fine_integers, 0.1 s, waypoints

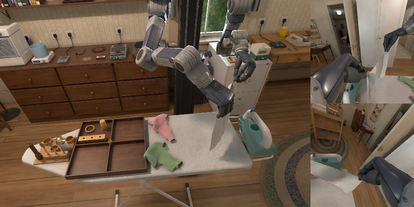R 628 -37 1182, -7 19 -98, 65 75 9, 0, tips 14 44 125, 21 52 126, 4 50 127, -12 47 122, -28 49 109. L 430 104 1181, 46 -46 -76, -88 -37 -31, 0, tips 15 -40 125, 23 -50 126, 4 -49 127, -13 -47 122, -28 -49 109. Base. Camera 1123 -302 1649, -77 3 -64, 8 100 -5
62824,-3658,118191,-10339,-28142,-2245,0,1352,4423,12519,2140,5207,12615,385,4970,12661,-1248,4702,12181,-2791,4878,10919,43010,10402,118060,22879,-16988,10467,0,1466,-4026,12543,2287,-4986,12558,420,-4917,12674,-1272,-4714,12180,-2800,-4906,10946,0,0,0

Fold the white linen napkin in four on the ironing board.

63013,-3697,118320,-10386,-28134,-2259,0,1666,6555,11724,1978,3854,12066,462,4193,12263,-1249,4696,12181,-2785,4874,10919,42907,10457,118106,22877,-17035,10400,0,1653,-6171,11768,2020,-3843,12108,447,-4251,12324,-1271,-4784,12178,-2796,-4902,10946,-71,4,-1
